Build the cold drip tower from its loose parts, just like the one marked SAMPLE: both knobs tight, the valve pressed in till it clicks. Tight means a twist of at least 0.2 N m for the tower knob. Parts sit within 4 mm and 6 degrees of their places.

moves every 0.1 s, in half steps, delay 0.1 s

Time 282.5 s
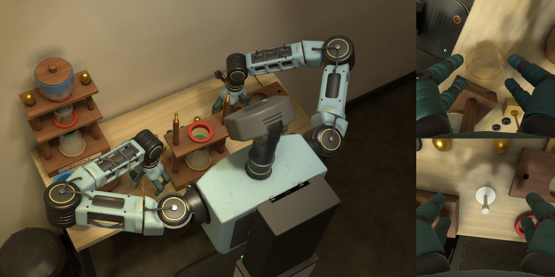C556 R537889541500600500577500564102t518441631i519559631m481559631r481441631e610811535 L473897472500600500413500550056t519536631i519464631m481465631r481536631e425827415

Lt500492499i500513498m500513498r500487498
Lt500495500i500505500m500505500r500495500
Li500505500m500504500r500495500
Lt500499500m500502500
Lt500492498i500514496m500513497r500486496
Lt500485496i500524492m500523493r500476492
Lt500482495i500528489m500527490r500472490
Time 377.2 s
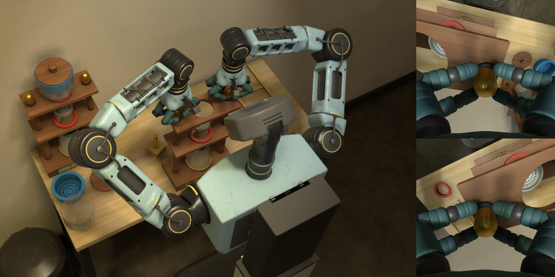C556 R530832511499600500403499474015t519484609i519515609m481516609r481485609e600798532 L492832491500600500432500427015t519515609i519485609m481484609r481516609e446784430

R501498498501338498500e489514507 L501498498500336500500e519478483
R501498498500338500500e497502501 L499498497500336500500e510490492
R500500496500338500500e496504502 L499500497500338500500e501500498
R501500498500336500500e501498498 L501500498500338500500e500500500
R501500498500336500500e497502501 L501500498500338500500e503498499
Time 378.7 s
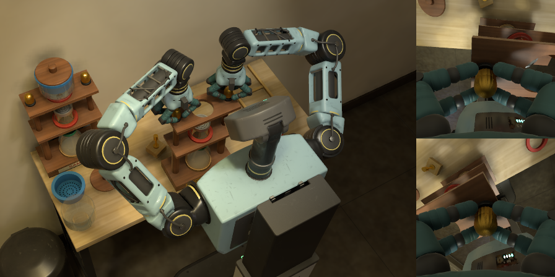C556 R530832511500600500600500503015t519484609i519515609m481516609r481485609e597803534 L492832491500600500583500556015t519515609i519485609m481484609r481516609e453776425

hold
hold
Rt500505500i500495500m500495500r500505500 Lt500495500i500505500m500505500r500495500
hold
Rt500505500i500495500m500495500r500505500 L499500497t500495500m500505500r500495500
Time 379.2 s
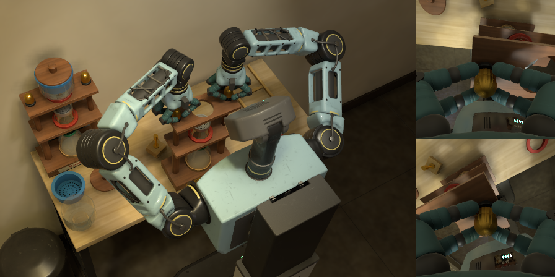C556 R530832511500600500600500504010t519487609i519513609m481514609r481487609e597803534 L493832491500600500582500557010t519513609i519487609m481486609r481514609e453776425

Rt500505500i500495500m500495500r500505500 Lt500495500i500505500m500505500r500495500
Rt500505500i500495500m500495500r500505500 Lt500495500i500505500m500505500r500495500
Rt500505500i500495500m500495500r500505500 Lt500495500i500505500m500505500r500495500
Rt500501500i500499500m500499500r500501500 Lt500498500i500503500m500503500r500497500
Rt500504497i500494496m500495496r500506496 Lt500497498i500504497m500504497r500496497
R501500498500508500500t500506496i500491494m500492494r500509494 L501500498500508500500t500495496i500508494m500508494r500493494
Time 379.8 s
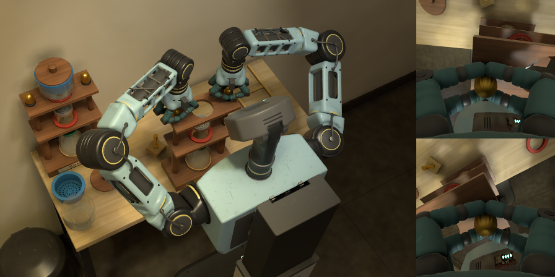C556 R530832511500600500600500504000t519493610i519507610m481507609r481493610e597803534 L492832491500600500582500557000t519506610i519493609m481493610r481507609e453776425

R501500498500548500500r500508494 L501500498500548500500i500507495m500507495r500493495e490510508
R501500498500594500500t500506496i500491493m500491494r500509493 L501500498500596500500t500495496i500507495m500508494r500493495
R501500498500634500500t500506495i500490492m500490493r500510492e515472486 L501500498500634500500t500494496i500508494m500508494r500492494e469532521
R499498497500652500500t500506495i500491492m500491493r500510492 L501500498501652498500t500495496i500508494m500508494r500492494
R500498496500660500500t500507495i500490492m500489492r500511491e517462480 L501500498501660498500t500494496i500510493m500509493r500491494e467538525
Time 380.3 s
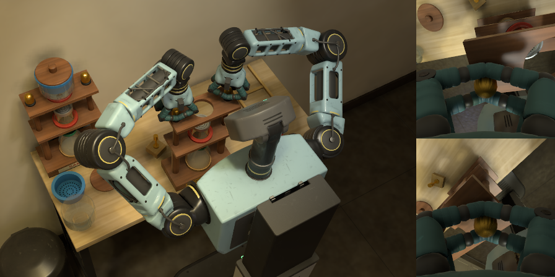C556 R530832511500600500594500467000t519496608i519503607m481504607r481496608e598801533 L492832491500600500598500522000t519504608i519496607m481496607r481504607e450779427

R499498497500662500500t500508494i500489491m500489491 L501500498501662498500t500493495i500511492m500511491r500489492
R501498498500662500500e515464479 L501500498500662500500t500493494i500511491r500489491
R501498498500662500500r500512490 L499500497500662500500i500511491r500489492
R501500498500664500500i500490491m500489491r500511490e514464476 L498500499501662498500t500493495i500510492r500490492e478538526
R501500498500664500500i500489491r500512490 L498500499501664498500m500510491
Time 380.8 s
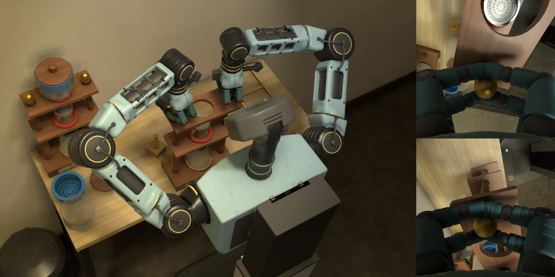C556 R529832511500600500515500401000t519496608i519503607m481504607r481497608e602794529 L493832491500600500566500424000t519504608i519496607m481497608r481504607e444786432

R501500498500664500500i500490492m500489492r500511491e513462470 L501500498501664498500
R501498498500662500500i500489491m500488491r500512490 L501500498501664498500i500509493m500509492r500491493e485536526
R501498498500662500500t500507495i500490492m500489492r500511491 L501500498500662500500t500494495
R501500498500664500500t500508494i500488491m500488491r500512490e509464468 L501500498500662500500m500509493r500491494
R501500498500664500500t500507495i500491493m500490493r500510492 L501500498500662500500i500509493
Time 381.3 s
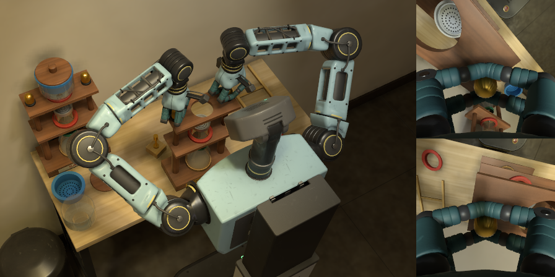C556 R529832511500600500419500441000t519496608i519503607m481504608r481497609e604787524 L492832491501600500462500407000t519503608i519496608m481496608r481504607e441794437

R501500498500664500500t500506495m500491493r500509492e509462461 L501500498500664500500e491534523
R501500498500662500500t500508493i500488490m500488490r500512489e505474471 L501500498500664500500
R501500498500662500500t500506496i500492494m500491494r500509493e505482480 L501500498501664498500e498516511
R501500498500664500500t500509493i500488490m500488490r500512489e502492489 L501500498501662498500e498512508
R501500498500664500500e501498498 L501500498501662498500t500494496i500509494e499502502
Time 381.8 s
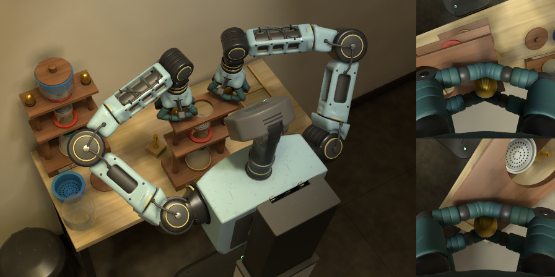C556 R529832511500600500411500545000t519496608i519503608m481504608r481496609e605781518 L492832491500600500400500491000t519503608i519496608m481496609r481504608e439800441

R501500498500664500500t500506495i500492494m500492494r500508493e500500500 L501500498502664501500m500509493r500492494e500500500
R501500498502662501500t500509493i500488490m500488490r500513489e501498498 L501500498502664501500e500498500
R501500498502662501500t500506496i500492494m500492494r500509493e500500500 L501502498502664501500t500495496i500508495m500508494r500493495e502500501
R502500497502662501500t500506495e500500500 L501502498500662500500i500507495m500507494e499502502
R501500498500664500500t500509493i500488490m500488490r500513489 L501502498500662500500t500496497r500494496
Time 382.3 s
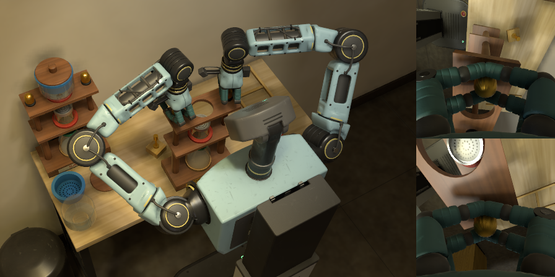C556 R529832511500600500500500600000t519496609i519503608m481504608r481496609e606780517 L492832491500600500447500585000t519503609i519496608m481496609r481504608e439800441

R501500498500656500500t500506495i500493494m500492494r500508493 L501500498501656498500r500493495e496520514
R501500498500616500500t500509493i500488490m500488490r500512489e500486484 L501500498501616498500t500492493i500513489m500513489r500488490
Rt500505496i500493495m500492495r500508494
Rt500509493i500488490m500488490r500513489 Lt500496496i500508494m500507494r500493495
Rt500505496i500493495m500493495r500508494 Lm500508494
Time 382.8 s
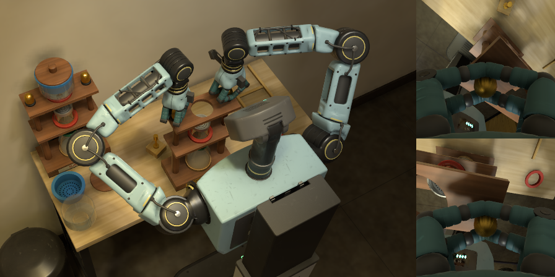C556 R529832511500600500577500564000t519496609i519503608m481504608r481496609e606778515 L492832491500600500530500595000t519503609i519496608m481496609r481504608e439803443

Lt500496497i500507496m500506495r500494496
Rr500507494 Li500508495m500508494r500493495
Lt500495497
Rt500501498i500498497m500497497r500503496 Lt500499498i500503497m500503496r500497497
Rt500494500i500506500m500505500r500495499 Lt500506500i500495499m500495499r500505500
Rt500489500i500512501m500511501r500489500 Lt500511500i500489500m500489500r500511501
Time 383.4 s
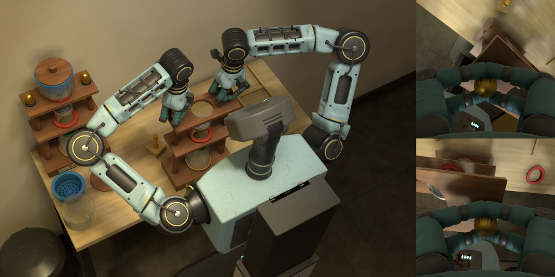C556 R530833511500600500581500559000t519496608i519503607m481504608r481496608e606778515 L492832491500600500537500593000t519504608i519496608m481496608r481504608e439803443

Rt500489501i500513502m500512502r500487501 Lt500512501i500488501m500488501r500512501
Ri500510501r500491501 Lt500507501i500491501m500490501r500510501
Ri500504500m500504500r500496500 Li500496501m500496501r500504501
Ri500501500m500501500r500499500 L501500498m500499500
R501500498500492500500 L501500498500492500500
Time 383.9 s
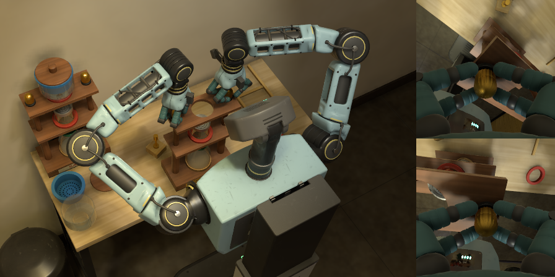C556 R530833511500600500581500559016t519484609i519516609m481516609r481484609e606778515 L492832491500600500537500593015t519516609i519484609m481484609r481516609e439803443

R501500498500452500500 L501500498499452502500
R501498498500404500500 L501498498499404502500e504478486
R501498498500366500500e495532536 L501498498499368502500
R503498499500348500500 L501498498500348500500
R501500498500342500500e492536537 L501498498500340500500e507466476
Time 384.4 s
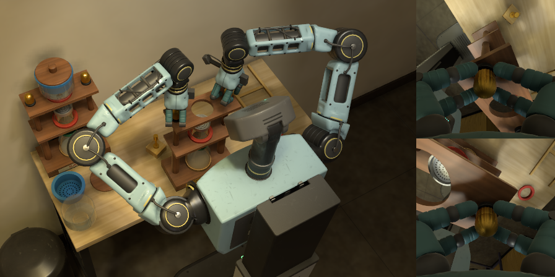C556 R529832511500600500544500590016t519484609i519516609m481516609r481484609e605781518 L492832491500600499489501599016t519516609i519484609m481484609r481516609e439800442

R501500498500340500500 L501500498500338500500
R501500498500338500500e490536533 L501500498499338502500e511464477
R501500498500338500500 L501500498499338502500
R501500498500336500500 L501498498499336502500e514464476
R501500498500336500500 L501498498500336500500
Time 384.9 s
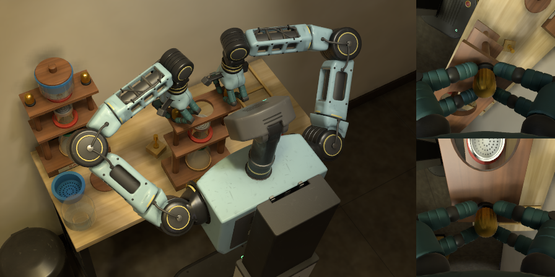C556 R529832511500600500450500587016t519484609i519516609m481516609r481484609e604788525 L492833491500600500412500547016t519516609i519484609m481484609r481516609e441794437

R501500498500338500500e486536524 L501498498500336500500e518464473
R501500498500338500500 L501498498500338500500
R501500498500338500500e485532521 L501498498500338500500e522460474
R501498498500338500500 L501498498500338500500
R501500498501338498500 L501498498500338500500e528460472
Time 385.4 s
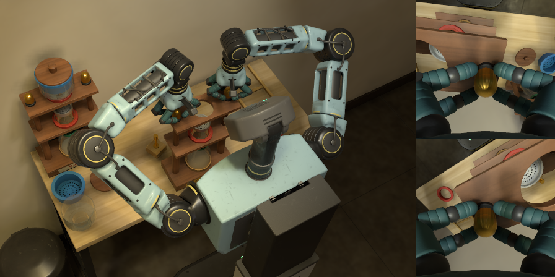C556 R529832511499600500401499484016t519484609i519516609m481516609r481484609e602795530 L492832491500600500425500434016t519516609i519484609m481484609r481516609e444787432

R501500498501338498500e481530517 L499498497500338500500
R501500498501336498500e488516509 L499498497500336500500
R501500498500336500500e492512507 L501498498500336500500e517480487
R501498498500336500500e497502501 L502498497500336500500e507494495
R501500498500338500500e495506504 L502500497500338500500e498504503
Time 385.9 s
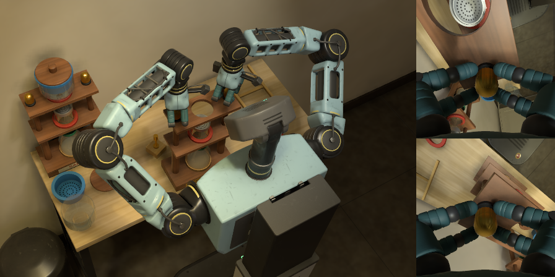C556 R530832511500600500469500405016t519484609i519516609m481516609r481484609e599800533 L492832491500600500525500403016t519516609i519484609m481484609r481516609e450779427

R499500497500338500500e498500499 L499500497500338500500e499502502
R499500497500338500500e497500501 L499500497500338500500e502498501
R502498497500336500500e500498500 L501498498500336500500e502500501
R502498497502336501500e495508504 L502498497499336502500e501500503
R501498498502336501500 L501500498499336502500
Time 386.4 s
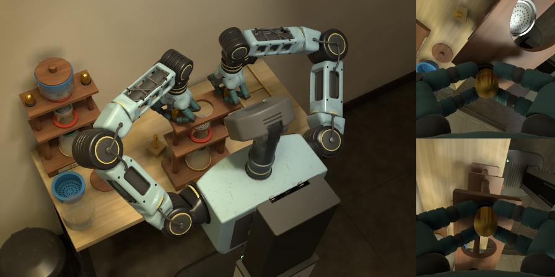C556 R529832511500600500570499429016t519484609i519516609m481516609r481484609e599801533 L492832491500600500597500478016t519516609i519484609m481484609r481516609e450779427

R501500498502346501500e486526513 L501500498499346502500
R501500498500386500500 L501500498500386500500
R501500498500434500500
hold
L501498498500490500500
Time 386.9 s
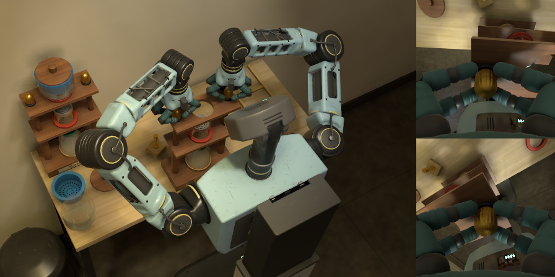C556 R529832511500600500600500500016t519484609i519516609m481516609r481484609e597804535 L492832491500600500584500554016t519516609i519484609m481484609r481516609e452777426

R501500498
hold
hold
Rt500505500i500495500m500495500r500505500 Lt500495500i500505500m500505500r500495500
hold
Rt500505500i500495500m500495500r500505500 Lt500495500i500505500m500505500r500495500
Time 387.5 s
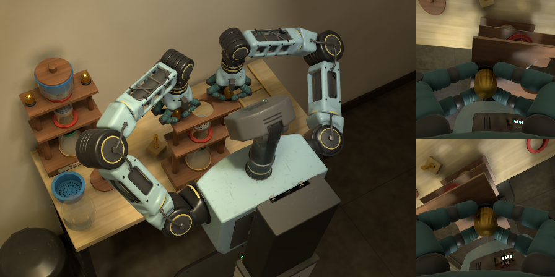C556 R529833511500600500600500504014t519485609i519515609m481515609r481485609e597804535 L492832491500600500582500557014t519515609i519485609m481485609r481515609e452777426

Rt500505500i500495500m500495500r500505500 Lt500495500i500505500m500505500r500495500
Rt500505500i500495500m500495500r500505500 Lt500495500i500505500m500505500r500495500
Rt500505500i500495500m500495500r500505500 Lt500495500i500505500m500505500r500495500
Rt500504500i500495500m500496500r500505500 Lt500499500i500501500m500501500r500499500
Rt500502498i500496497m500496497r500504497 Lt500498498i500504497m500504497r500496497
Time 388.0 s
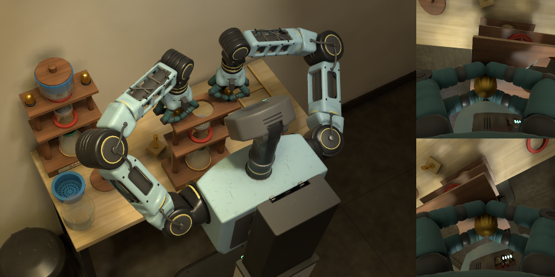C556 R529833511500600500600500504000t519493609i519508609m481507609r481493609e597804535 L492832491500600500582500557000t519507609i519492609m481493609r481508610e452777426

R501498498500508500500t500504497i500494495m500494495r500506495 L501500498500508500500t500496496i500507494m500507494r500493494
R501500498500548500500t500504496i500493494m500492494r500507494 L501500498500548500500i500506495m500506495r500494495
R501500498500596500500t500506496i500491493m500491493r500509493e511478490 L501500498500596500500r500494496
R501500498500632500500t500506495i500490492m500490492r500510492 L499500497502634501500t500495497i500507495m500507495r500493495
R501498498500652500500t500506496i500491493m500490492r500509493e517464482 L499500497503652499500t500494496i500508494m500508495r500492494
